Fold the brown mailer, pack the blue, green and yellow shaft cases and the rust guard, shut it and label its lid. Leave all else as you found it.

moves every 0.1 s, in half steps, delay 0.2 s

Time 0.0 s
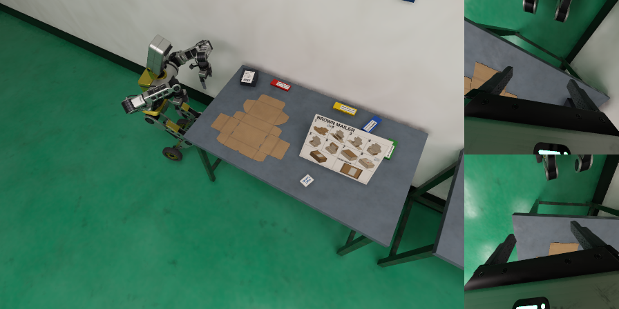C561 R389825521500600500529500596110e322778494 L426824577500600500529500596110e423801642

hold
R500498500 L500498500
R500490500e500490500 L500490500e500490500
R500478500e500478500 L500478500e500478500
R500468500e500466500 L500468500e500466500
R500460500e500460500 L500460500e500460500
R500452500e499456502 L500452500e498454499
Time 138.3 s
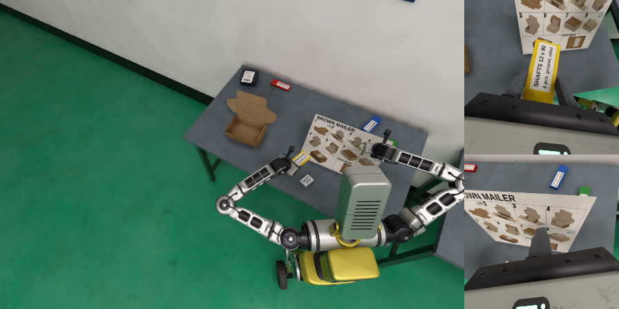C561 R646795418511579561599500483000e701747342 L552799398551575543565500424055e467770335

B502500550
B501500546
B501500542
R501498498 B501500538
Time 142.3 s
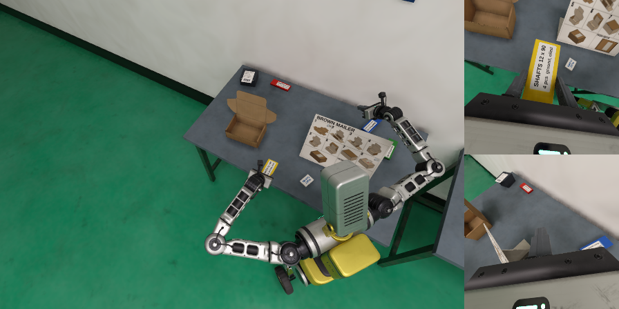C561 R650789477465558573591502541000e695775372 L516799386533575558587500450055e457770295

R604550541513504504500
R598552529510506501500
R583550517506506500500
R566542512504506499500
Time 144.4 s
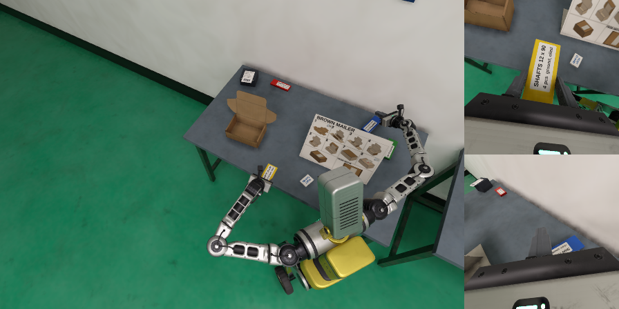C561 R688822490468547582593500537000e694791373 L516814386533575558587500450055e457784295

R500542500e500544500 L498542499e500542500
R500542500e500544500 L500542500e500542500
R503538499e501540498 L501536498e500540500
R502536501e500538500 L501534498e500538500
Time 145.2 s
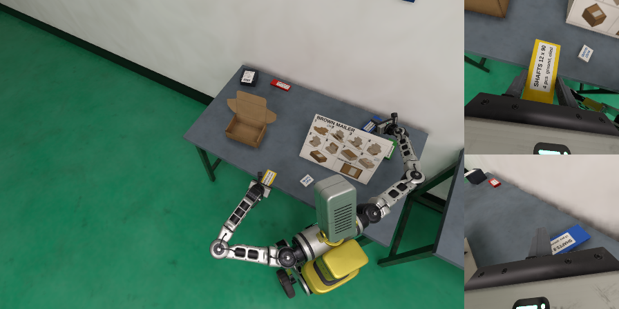C561 R688841490468547582593500537000e694809374 L516832386533575558587500450055e457801295

R500530500e501530498 L500528500e503530499
R500530500e501532498 L500528500e500532500
R498524499e501534498 L500524500e500532500
R500518500e501526498 L500514500e502524501
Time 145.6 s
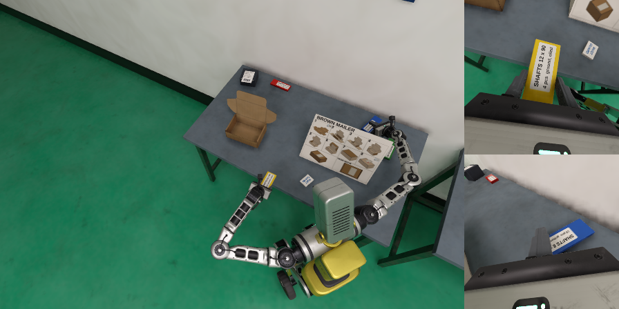C561 R688848490468547582593500537000e694816374 L516839386533575558587500450055e457808295

hold
hold
hold
hold
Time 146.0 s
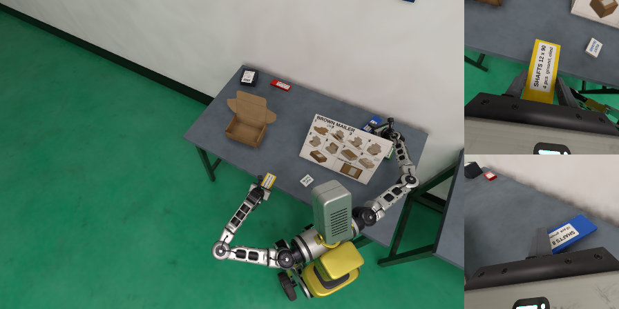C561 R688851490468547582593500537000e694821373 L516843386533575558587500450055e457813295

hold
R489508509
R477516518
R472520520
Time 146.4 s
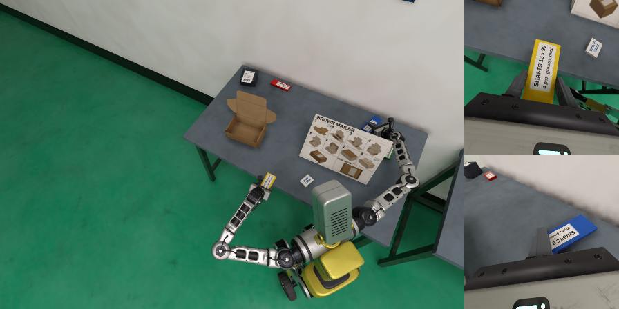C561 R687852490468547582593500537000e694821374 L516843386533575558587500450055e457813295

R472520520
R474520521
R475520519499502502500
R481528513
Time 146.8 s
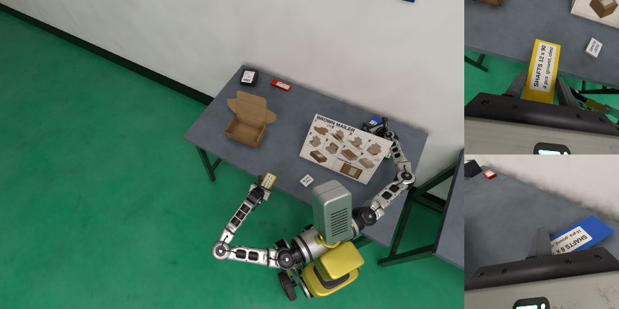C561 R681856495468547582593500537000e691820378 L516843386533575558587500450055e457813295

R492532506
R499522502
R501508498
R505500491496500499500
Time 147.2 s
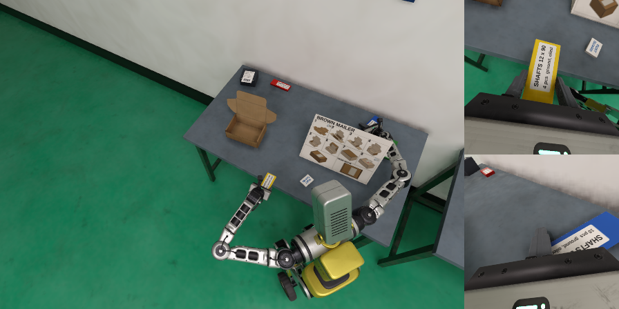C561 R678862497468547582593501536000e688821381 L516843386533575558587500450055e457813295

R511500485492502497500
R517500480491504497500
R518502479489504494500
R523502476485506493500
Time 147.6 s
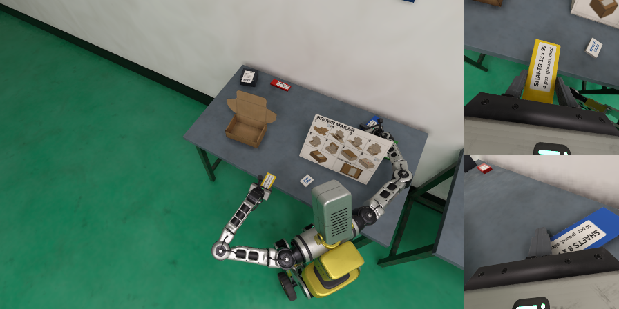C561 R680862495469550581594501535000e689821380 L516843386533575558587500450055e457813295

R523502476485506495500
R525502477485508495500
R527502477483506494500
R529500478482506496500
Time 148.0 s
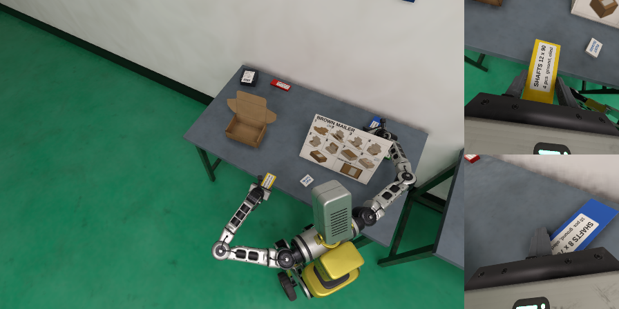C561 R684862490475559577595500531000e692820377 L516843386533575558587500450055e457813295

R530500479482506496500
R529502482485506495500
R528502486485506495500
R527502488485506495500
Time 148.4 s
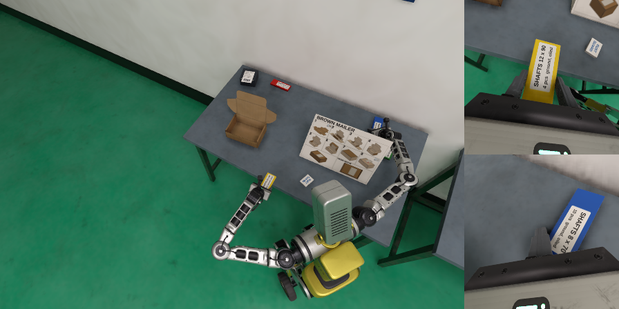C561 R690862485481570569596500527000e693819376 L516843386533575558587500450055e457813295

R525502489487506496500
R522502492490504499500
R519500494492504499500
R509500497494502498500
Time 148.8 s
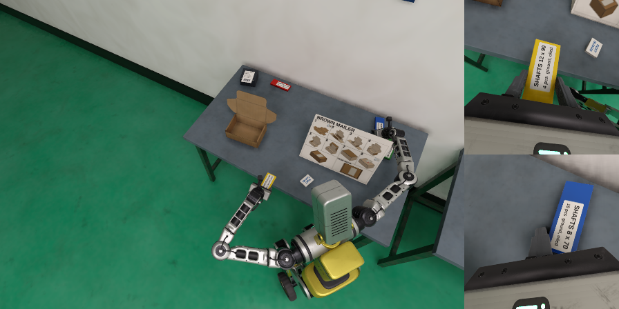C561 R696862483486577562598500522000e691818377 L516843386533575558587500450055e457813295

hold
hold
hold
R497488501
R497476501502502501540
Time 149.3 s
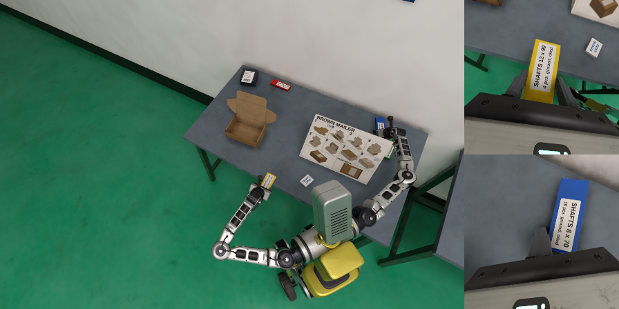C561 R698863482487579560598500521000e690817378 L516843386533575558587500450055e457813295

R507470504504514499540
R521474505508526501540
R533484509510532501540
R540494511510534501539
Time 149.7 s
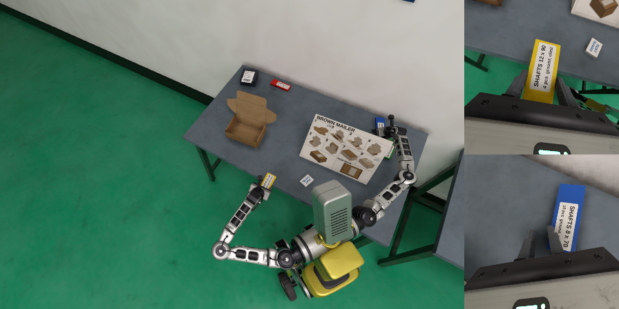C561 R698859482490578562599500517039e691817378 L516843386533575558587500450055e457813295

R542500514508534501500
R539504515508532501500
R527518520504520499500
R514532522
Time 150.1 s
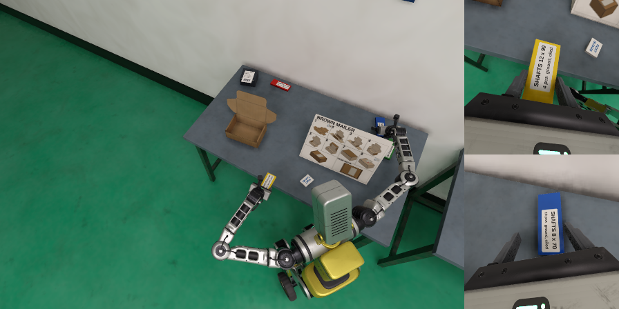C561 R706856485505574567600500492088e692817376 L516843386533575558587500450055e457813295

R504532518
R502526511
R501514504 L501498498
R499504502
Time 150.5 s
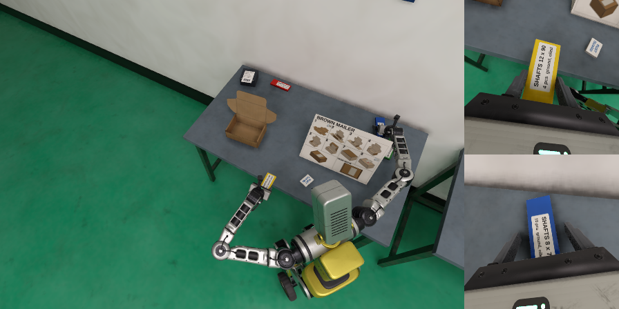C561 R710862489511572568599500484088e688817381 L516843386533575558587500450055e457813295

hold
R500500500500500500460
R500500500500500500460
R500500500500500500461
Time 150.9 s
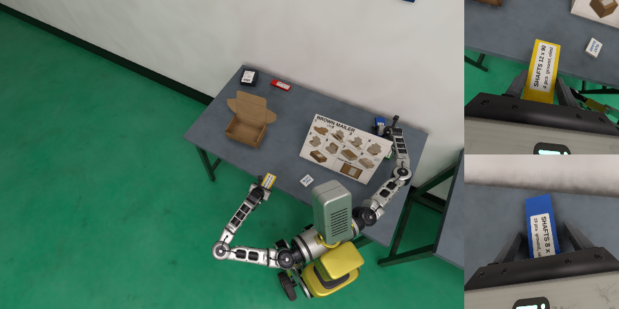C561 R710864490511572568599500484088e687817382 L516843386533575558587500450055e457813295

hold
hold
hold
R502472494500506500500
R503448486500510500500
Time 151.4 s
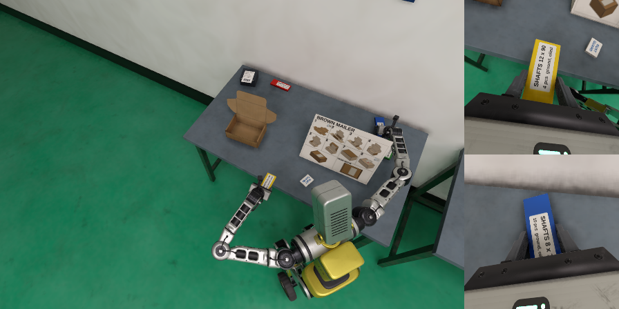C561 R710864490511572568599500484055e687817382 L516843386533575558587500450055e457813295

R501452465502512501500
R505478442502512501500
R507494430502512501500
R503498429502512501500
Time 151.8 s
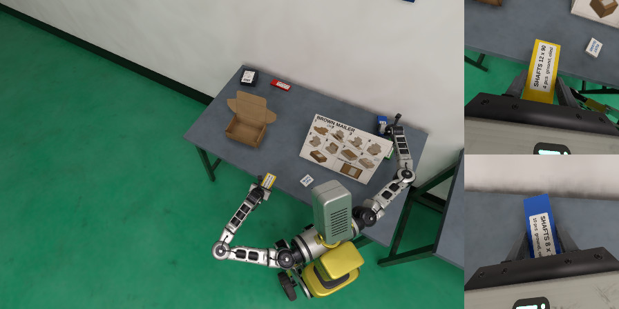C561 R710856486516573567597500478055e691816378 L516843386533575558587500450055e457813295

R501500429500512500500
R503500427500510500500
R505500428500510500500
R505500428500512500500
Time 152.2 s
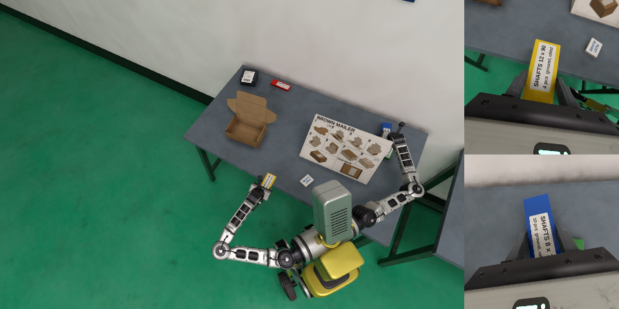C561 R711856471522572566595500469055e699827363 L516843386533575558587500450055e457813295

R505500430500512500500
R505502434500510500500
R504508457500506500500
R501512484
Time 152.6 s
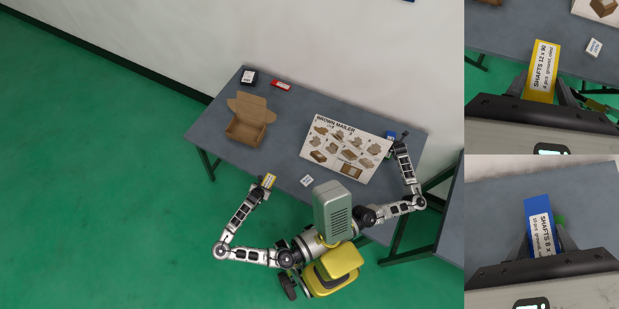C561 R712856455528572564592500460055e702836351 L516843386533575558587500450055e457813295

R498514499
R500512500
R500506500
R500502500500500500540
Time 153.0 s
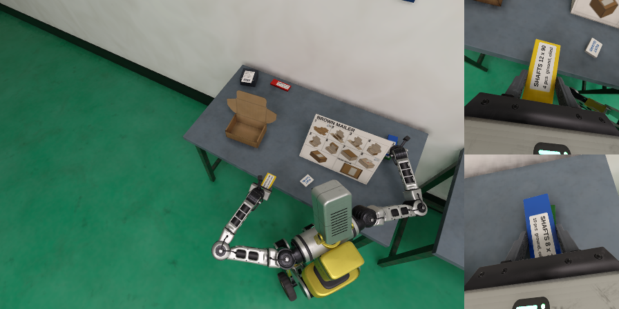C561 R713858450529572563591500458055e703839346 L516843386533575558587500450055e457813295

R500500500500500500540
R501500498500500500531
hold
R500502500497500501500
